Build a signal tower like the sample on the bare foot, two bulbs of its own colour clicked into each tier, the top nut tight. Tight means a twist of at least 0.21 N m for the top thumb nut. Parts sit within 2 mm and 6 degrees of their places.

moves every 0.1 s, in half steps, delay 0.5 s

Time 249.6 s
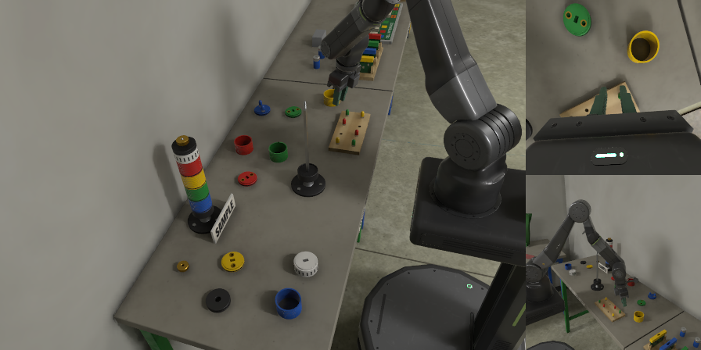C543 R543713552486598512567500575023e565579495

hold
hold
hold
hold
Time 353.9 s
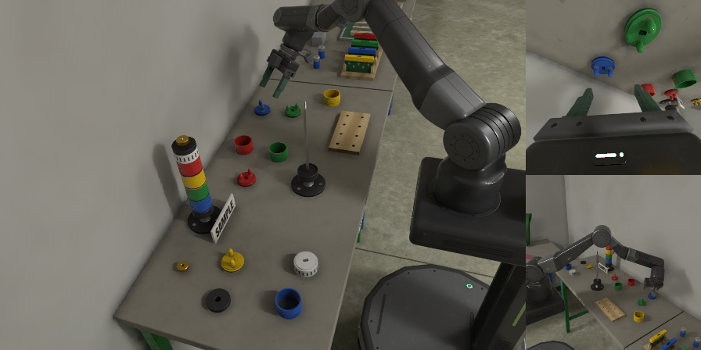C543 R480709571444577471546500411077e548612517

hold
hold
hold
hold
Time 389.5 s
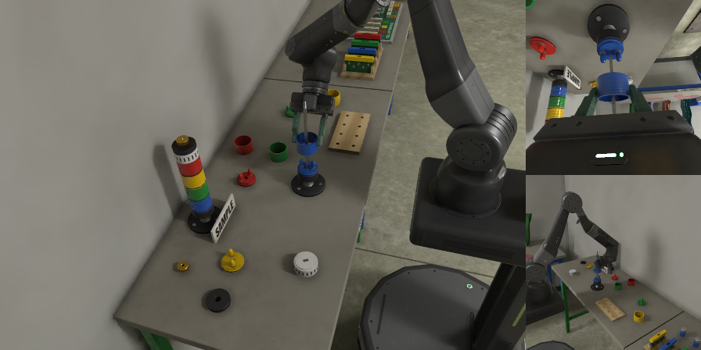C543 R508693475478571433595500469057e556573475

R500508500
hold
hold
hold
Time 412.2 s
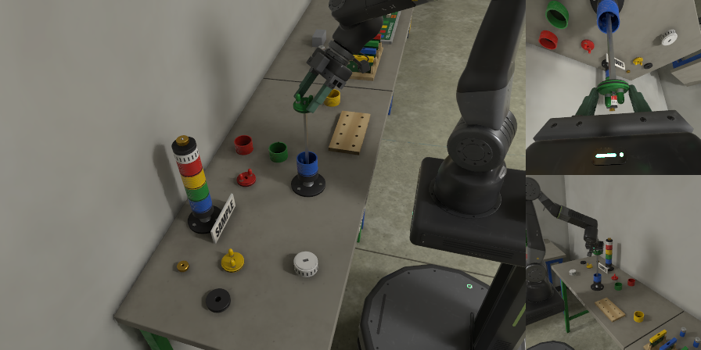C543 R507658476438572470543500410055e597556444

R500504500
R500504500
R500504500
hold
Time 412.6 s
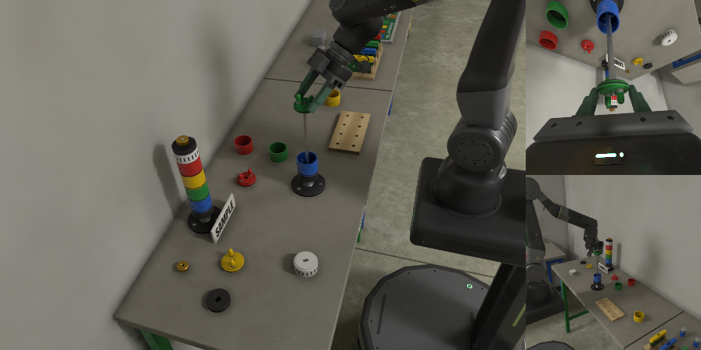C543 R507658476438572470543500410055e597556444

hold
R501500498
hold
hold
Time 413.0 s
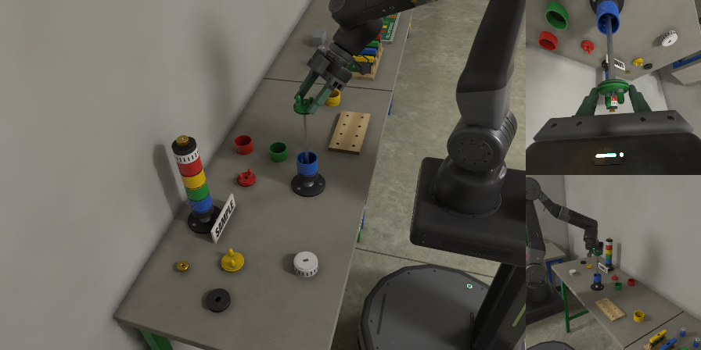C543 R507659476438572470543500410055e596556445

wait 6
R502500501
R502502501
R500504500
R501506498
R501506498
R500506500
R502504501
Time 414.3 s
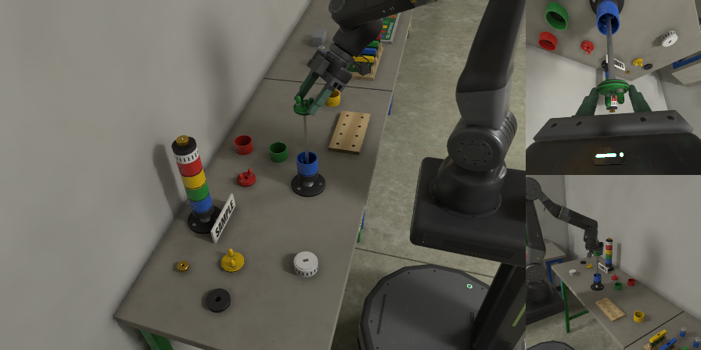C543 R507660476438572470543500410055e596556445

R503504499
R501502498
hold
hold
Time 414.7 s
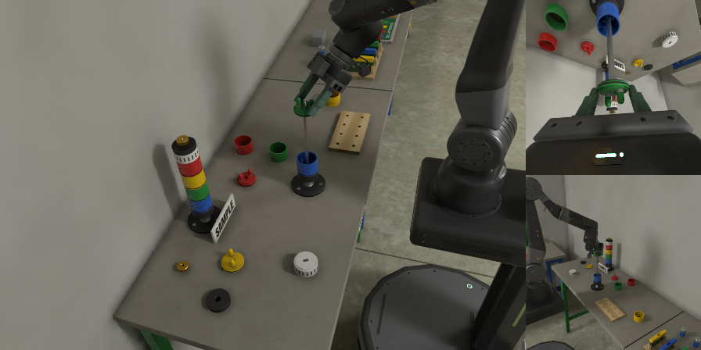C543 R507661476438572470543500410055e595556445

R500504500
R500512500
R502520501
R502528501
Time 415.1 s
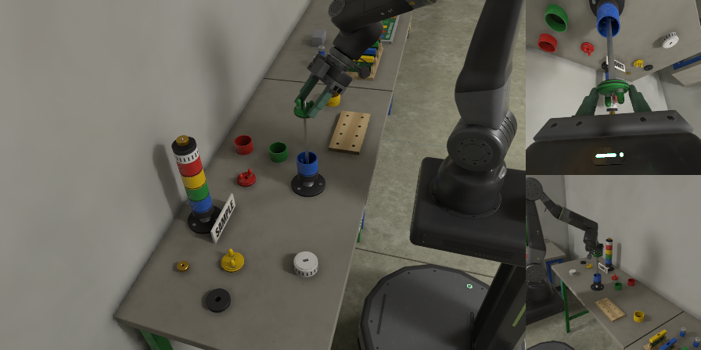C543 R507662476438572470543499410055e595556446

R501536498
R501540498
R501540498
R502540501
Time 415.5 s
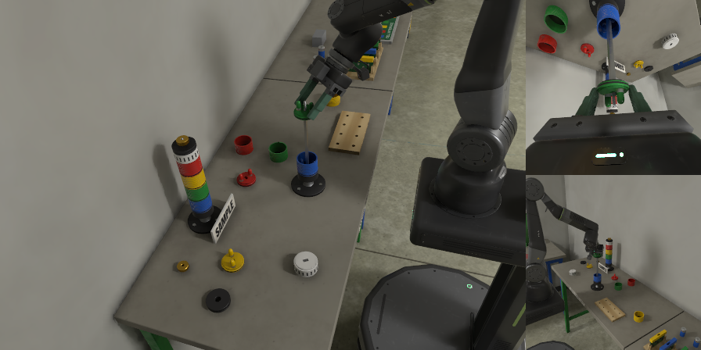C543 R507664476438572470543500410055e593556447

R502540501
R501540498
R501540498
R501538498
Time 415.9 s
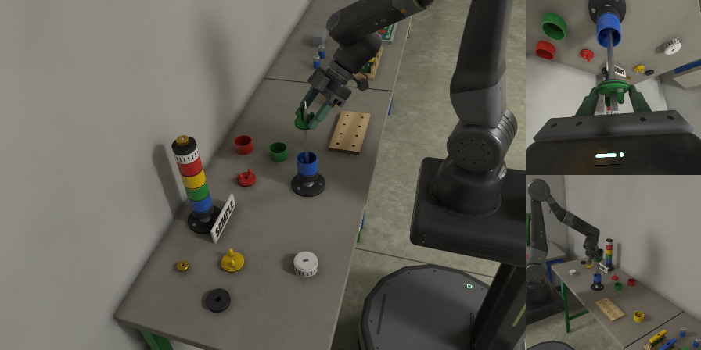C543 R507674476438572470543500410055e586557452

R502538501
R502538501
R500540500
R501540498
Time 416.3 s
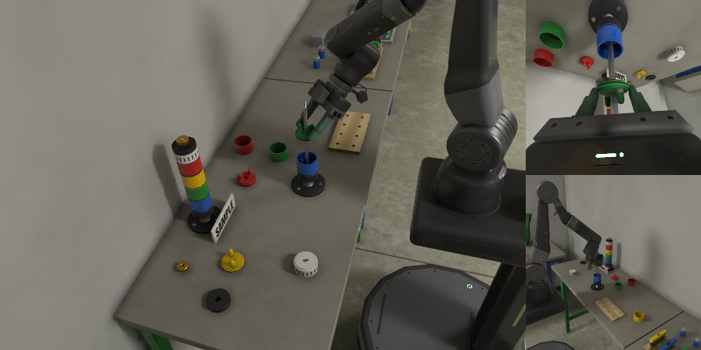C543 R507682476438572470543500410055e579560458

R501536498
R501530498
R501522498
R503514499
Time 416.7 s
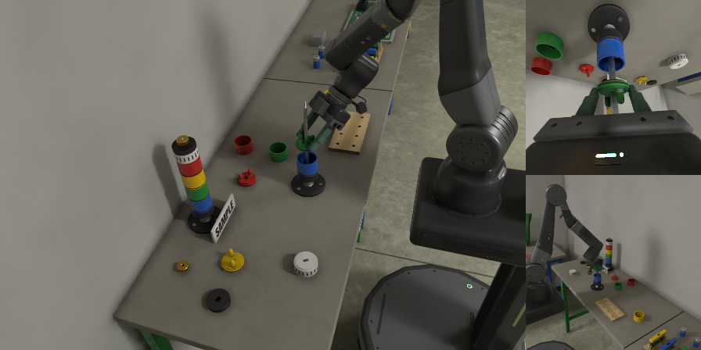C543 R507691476438572470543500410055e571563464

R502508501
hold
R501498498
hold
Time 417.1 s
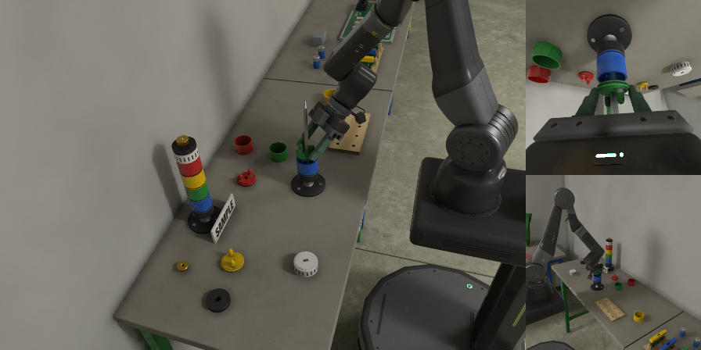C543 R507698476438572470543499410055e566567470

hold
hold
hold
R503498499
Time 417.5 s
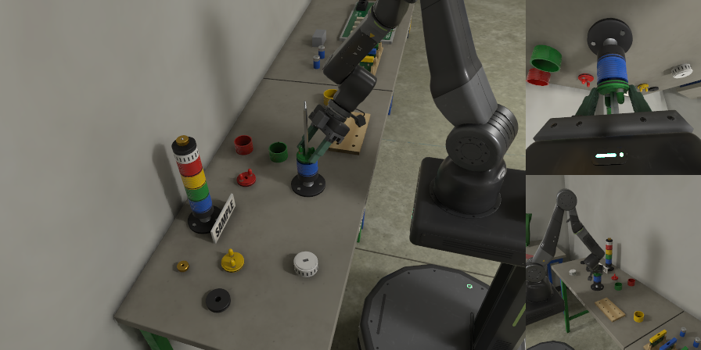C543 R507699476438572470543499410055e565567471

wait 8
R501500498
hold
R503502499
R503504499
R502504501
R502504501
R503504499
R501506498
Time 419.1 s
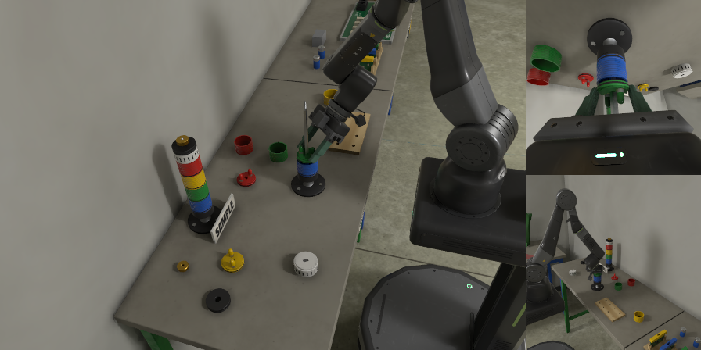C543 R507699476438572470543500410055e565567471

R501508498
hold
hold
hold
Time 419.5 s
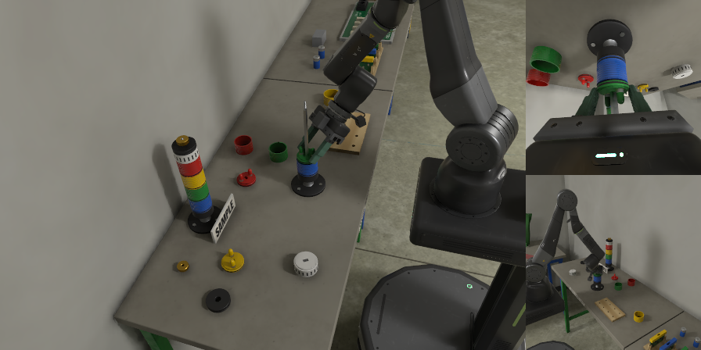C543 R507700476438572470543500410055e564568472

hold
hold
hold
hold
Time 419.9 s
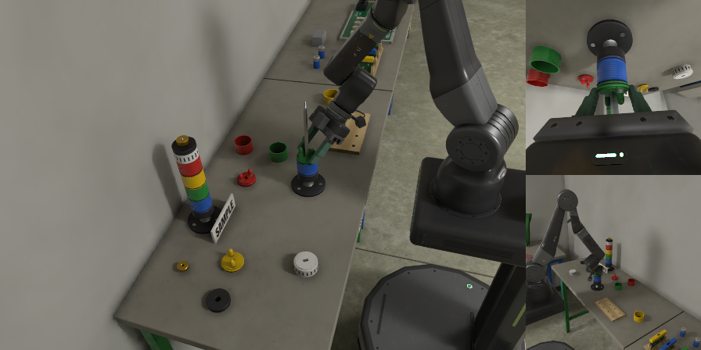C543 R507700476437572470543499410055e564568472

R503504499500500500515
R503502499500500500521
hold
R501500498
hold
R503498499
R508498501
R515496505
R525492509
R531490514
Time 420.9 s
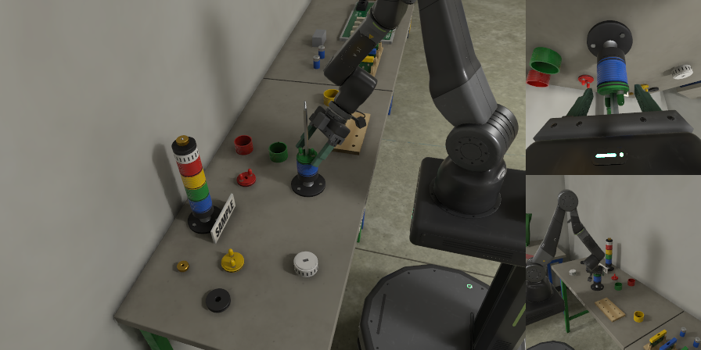C543 R507701476437572470543499410076e564568472

R534490517
R534492517
R526494511
R515496505
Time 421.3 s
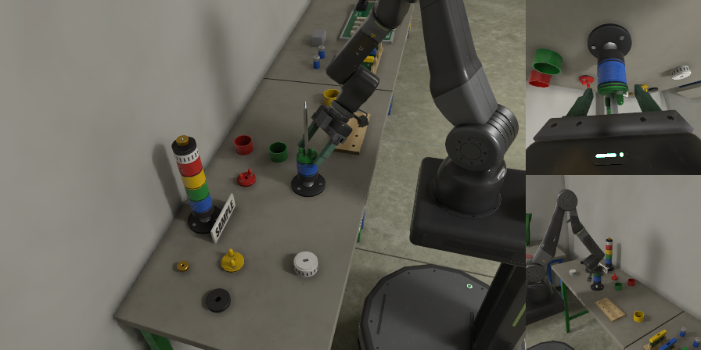C543 R511700477437572470543499410076e566567473

R508498501
hold
hold
hold
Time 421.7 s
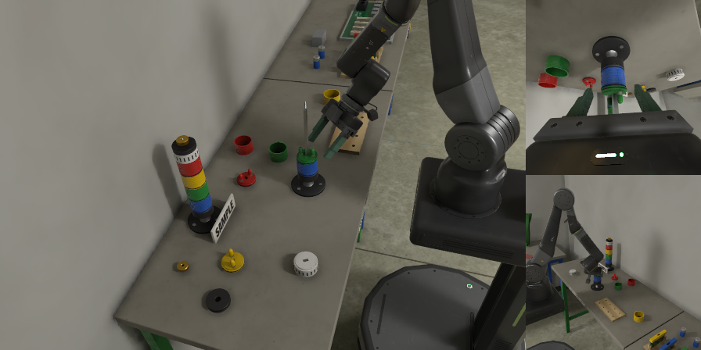C543 R517698481437572470543499410076e570566474

hold
hold
hold
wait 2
R498500510
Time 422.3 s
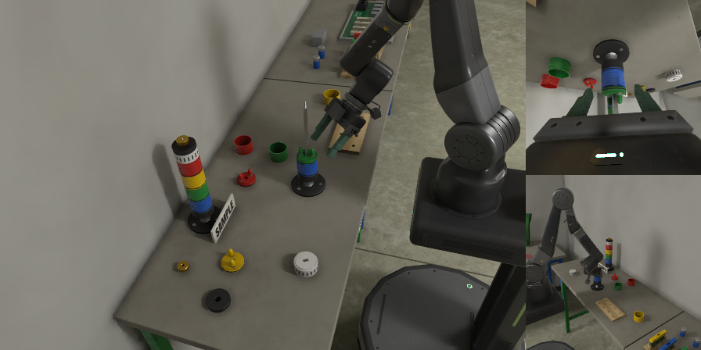C543 R518698481437572470543499410076e571566474

R496500524500498500500
R492504544500494500500
R483508560502492501500
R471512568502490501500
R462518568500488500500
R453528563500488500500
R445534552502488501500
R436538538502488501500
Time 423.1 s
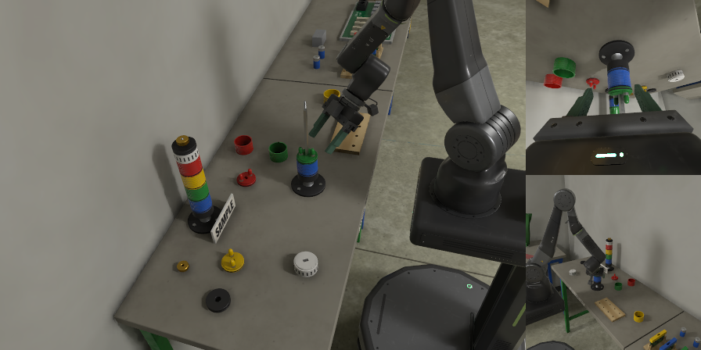C543 R516699490438572467546500411076e569569479

R431538524500490500500
R431538514500492500500
R440536507502492501500
R458526501502494501500
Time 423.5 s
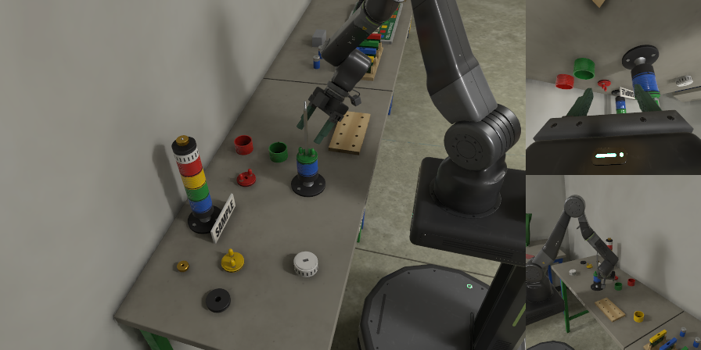C543 R507704503441572462554500416076e560578490

R474514500
R488506497
hold
hold
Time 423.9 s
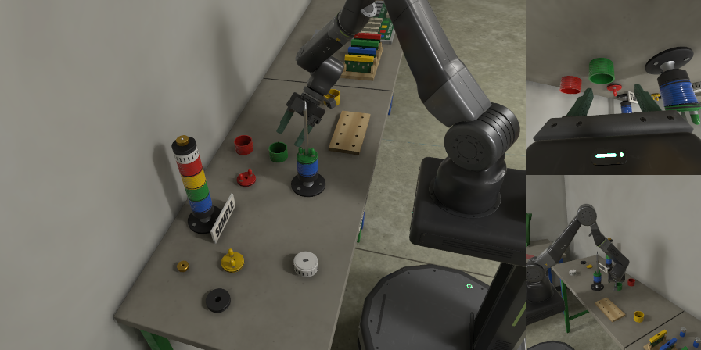C543 R492713509445572458560499420076e548589495

hold
hold
hold
hold
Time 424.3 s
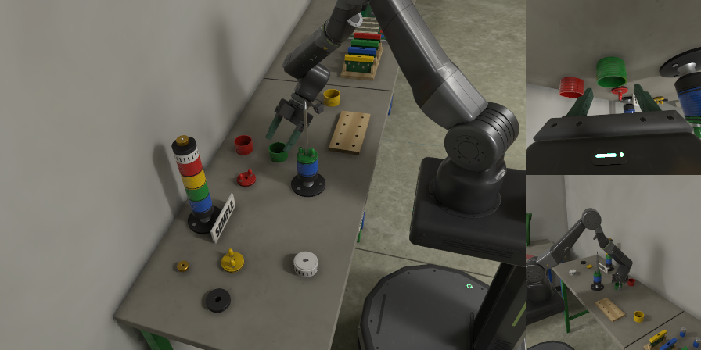C543 R487716509446572457562500422076e545591496

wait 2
R501502498500498500503
R498506499500498500496
R498514499
R498520499500500500494
R498524499500500500504
R499522497500500500490
R501516498
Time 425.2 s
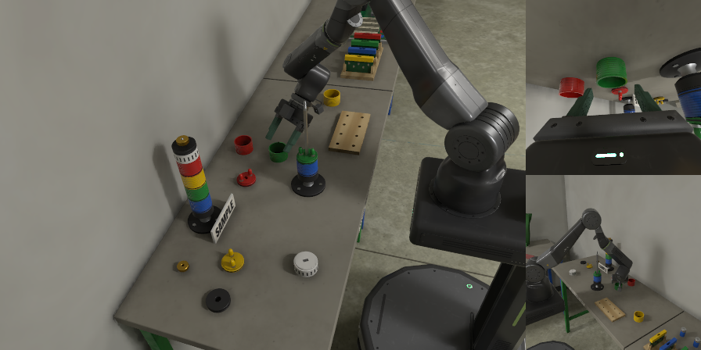C543 R487716509446572457562500422076e545592496

R500508500
R500504500
hold
hold
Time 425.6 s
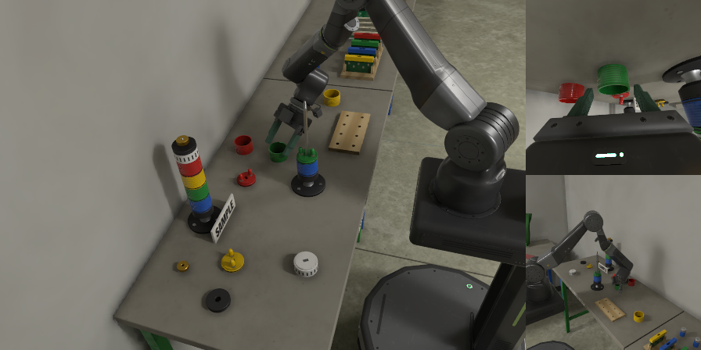C543 R486721509446572456563499422070e543596498

R502498496502500501483
hold
hold
hold
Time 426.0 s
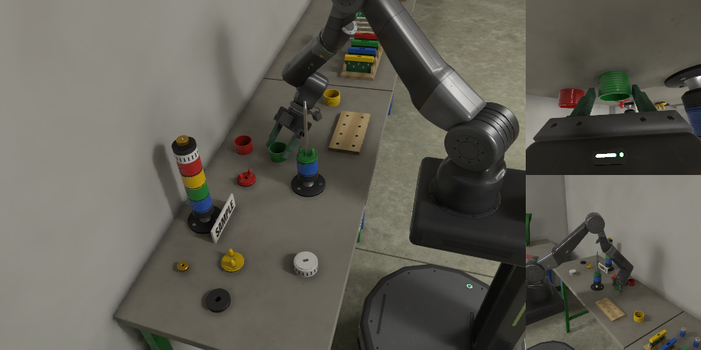C543 R486723509446572456563500422067e542597499

R501498498500500500490
R501498498500500500490
R501498498500500500490
hold
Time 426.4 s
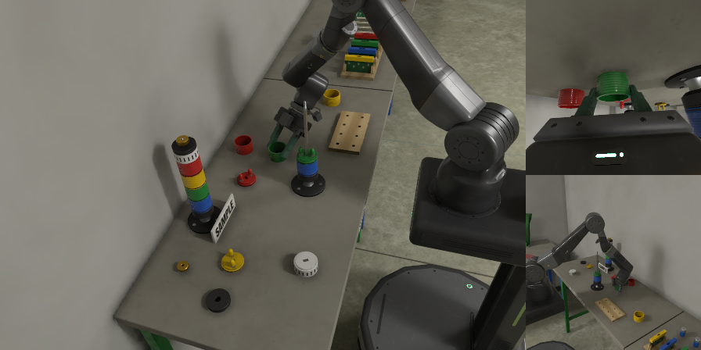C543 R486723509446572457562500422057e542597499

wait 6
R501488498
R501474498
R501454498
R502436496
R505424493
R508418491
R511416485
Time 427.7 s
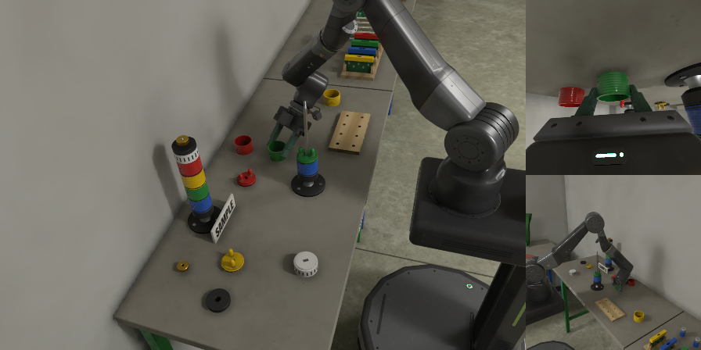C543 R486721509446572457562500422057e543595498

R513416480
R516420474
R518422473
R519422471
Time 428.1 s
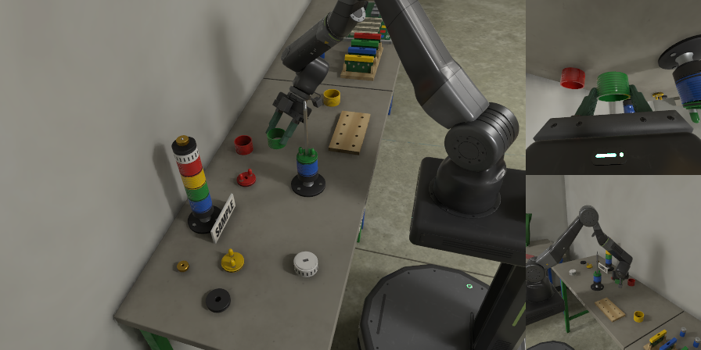C543 R486705508446572457562500422057e550584491

R517420470
R516420472
R517420477
R517418477
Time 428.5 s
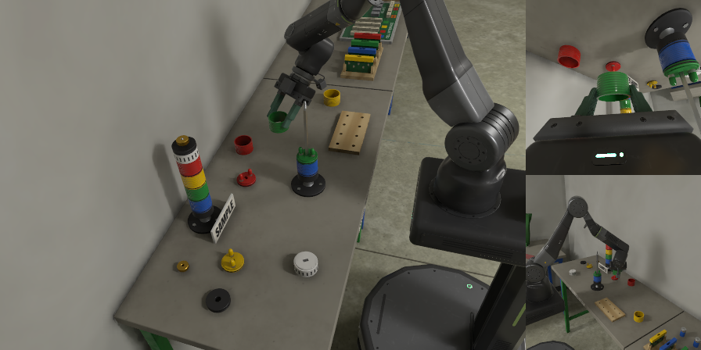C543 R490687504446572457562500422057e559573480

R517418477
R515420476
R517424470
R527436457
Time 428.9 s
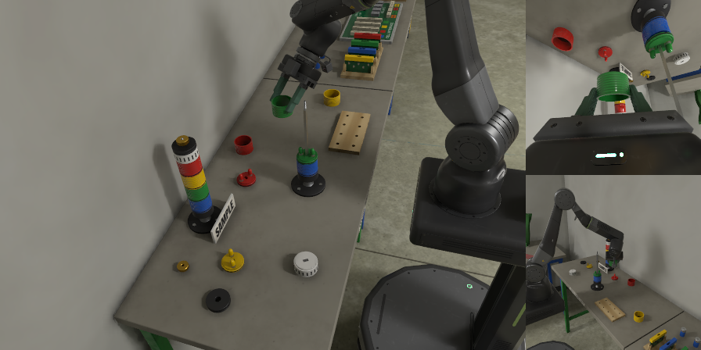C543 R493670498446572457562500422057e570565469

R537454446
R541472435
R538492433
R529528449
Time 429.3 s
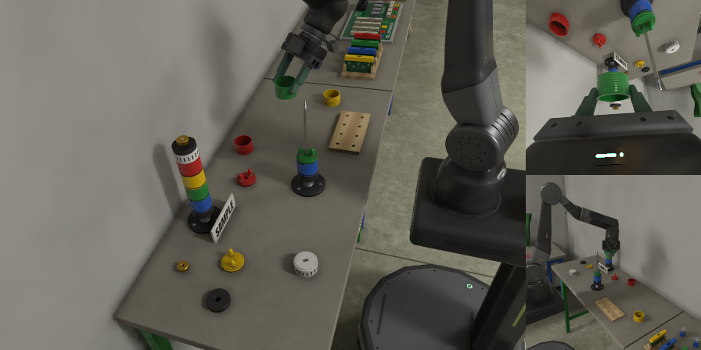C543 R497652493446572457562500422057e581559458

R517560470
R507576488
R502582496
R500584500
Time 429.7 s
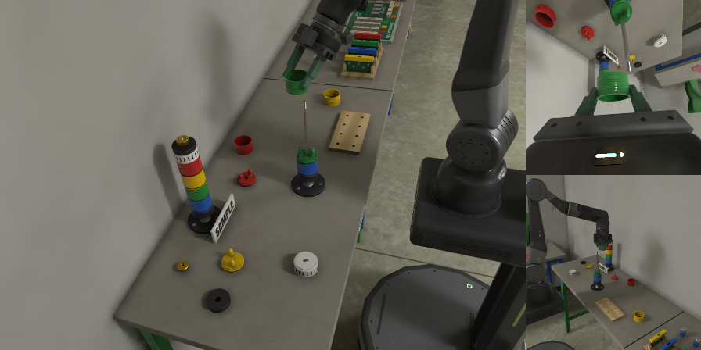C543 R505646479446572457562500422057e594556447

R500582500
R503574499
R502568501
R503560499
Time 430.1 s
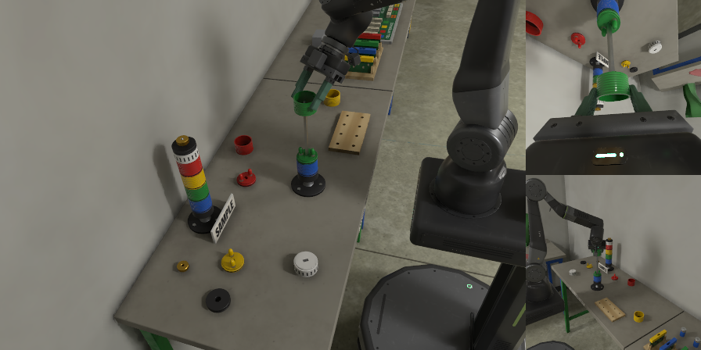C543 R507661475446572456563500422057e589557451

R502554496
R502544496
R503534499
R503526499
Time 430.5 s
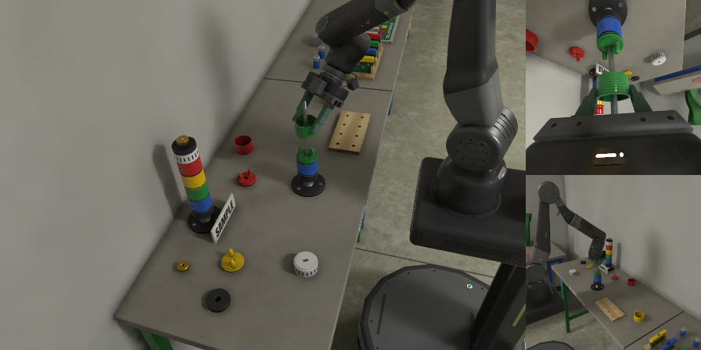C543 R507679475446572457563500422057e577560460

R500520500
R500514500
R500512500
R501508498
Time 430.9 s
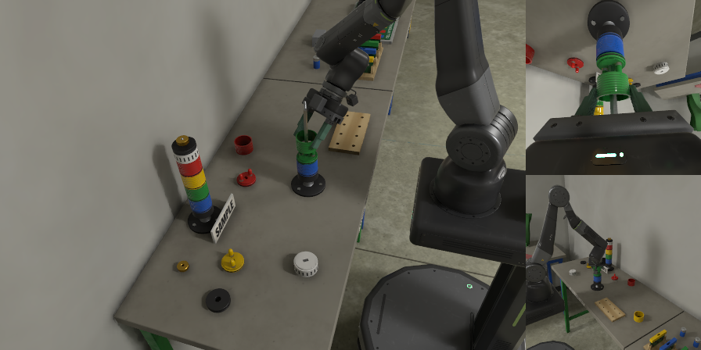C543 R507689475446572457563500422057e570564466

R501504498
hold
hold
hold
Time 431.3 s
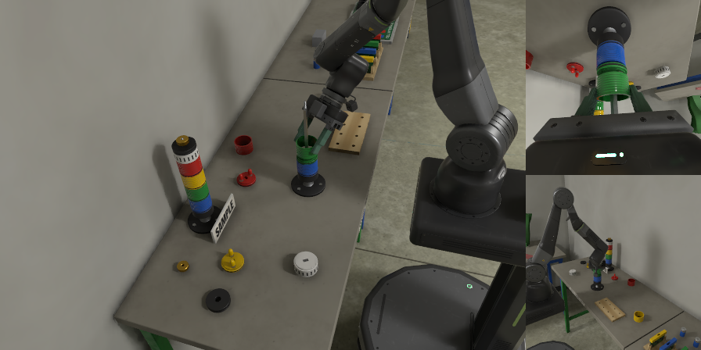C543 R507693475446572457563500422057e567566469

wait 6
R501500498
R501504498
R501504498
R501504498
R501504498
R501504498
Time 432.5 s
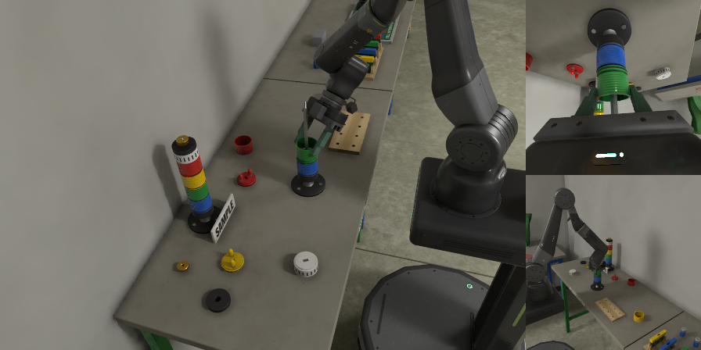C543 R507694475446572457562500422057e566566469

R501506498
hold
R501508498
R501510498
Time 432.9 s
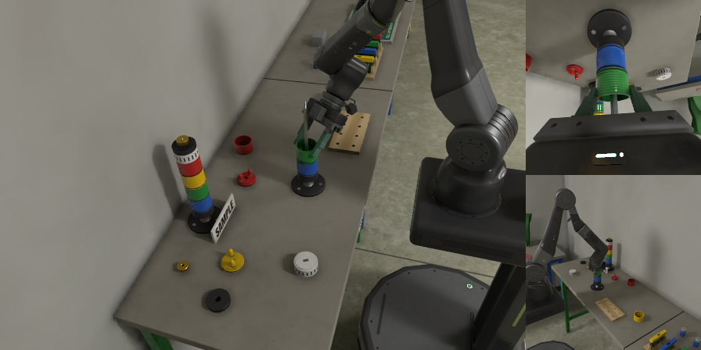C543 R507695475446572457562500422057e565567470

hold
hold
hold
hold
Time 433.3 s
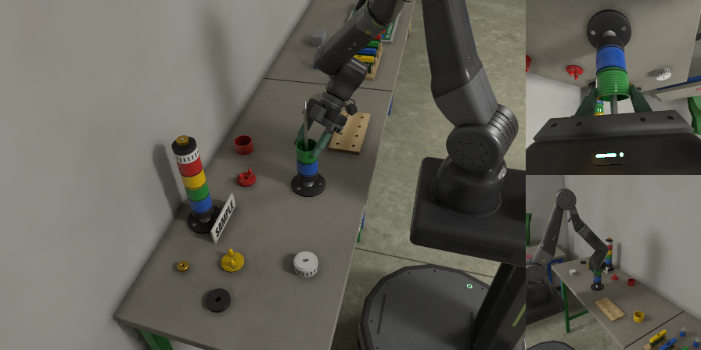C543 R507695475446572457563500422057e565567470

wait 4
R500504500501500498515
R500502500501500498519
hold
hold
R501500498
R503498499
R507498503
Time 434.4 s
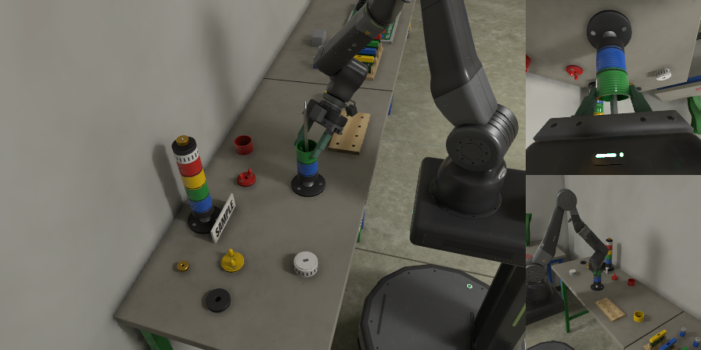C543 R507695475445571456563500422057e564568471

R513496510
R523494517
R532494522
R535494526
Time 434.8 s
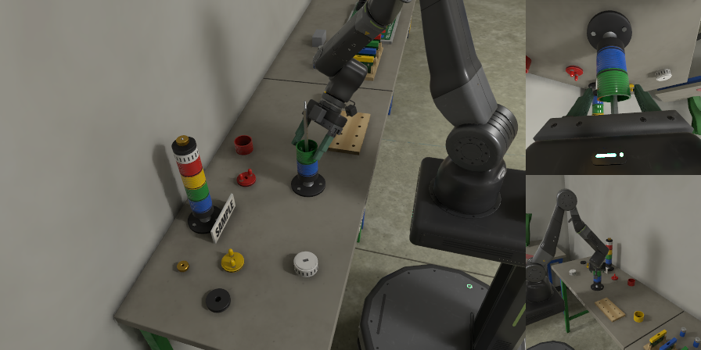C543 R507696475446572456563500422076e564568471

R534492523
R525494517
R515496511
R507498505
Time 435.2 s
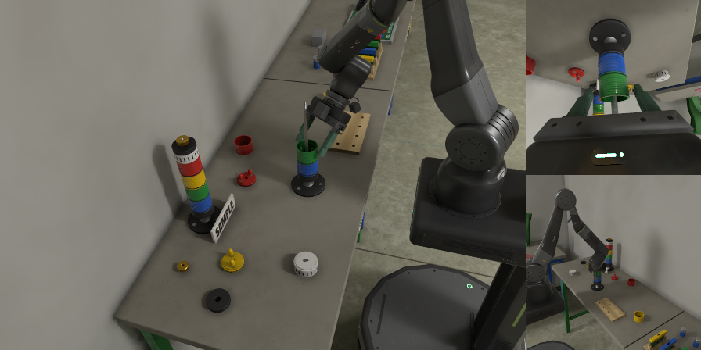C543 R512695480446572457562500422076e567567472

hold
hold
hold
hold
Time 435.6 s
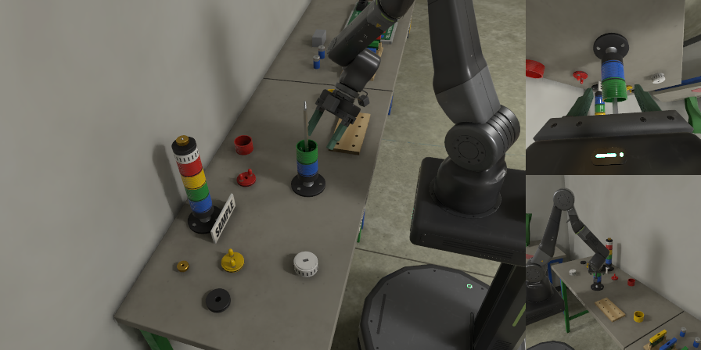C543 R517694483446572456563500422076e570566474

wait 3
R513496495
R526494490
R545490482
R555486474
R548484455
R532486436
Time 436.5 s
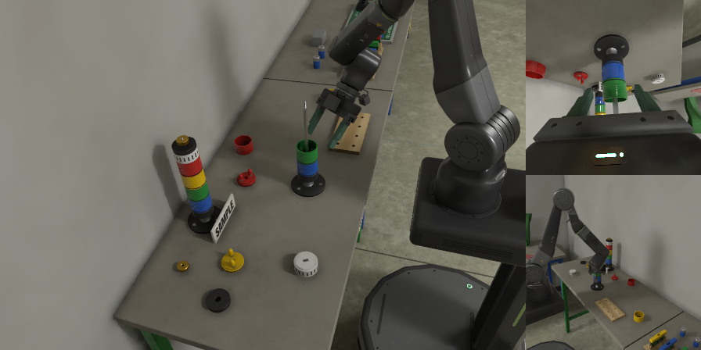C543 R518693483446572456563500422076e571566474

R513488420
R496490413500500500500
R488494412
R487496414
